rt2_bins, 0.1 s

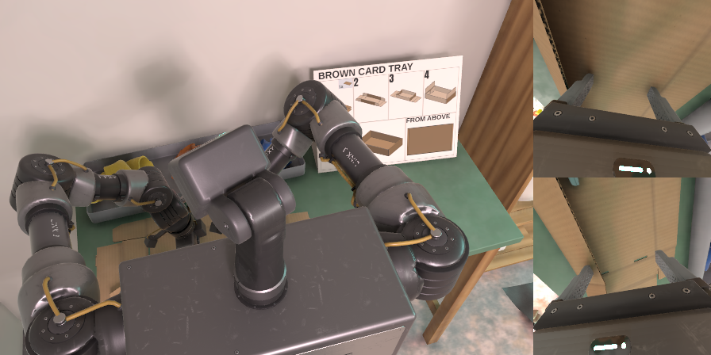R 421 -53 63, 32 -2 -95, 94 -7 32, 110. L 462 76 17, -2 -26 -97, 100 -8 0, 96. Base. Camera -244 54 1203, 59 -14 -79, -25 -97 -2

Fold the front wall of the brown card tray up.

0 128 128 128 128 128 128 0 128 128 128 128 128 128 32 128 128 128
